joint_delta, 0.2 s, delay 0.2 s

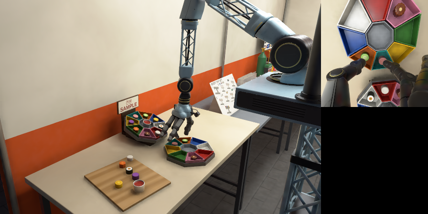R joints 1 54 2 125 -32 0 -50, 539 16 88, 1 3 -100, 13 99 3, 48, tips 0 -37 176, 30 124 157, 0 34 178, -30 125 157. Torso joints 750. Camera -190 1100 717, 59 -73 -34, -77 -64 1

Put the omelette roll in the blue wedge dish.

R416495505494542511545501t500500500i500500500m500500500r500499501
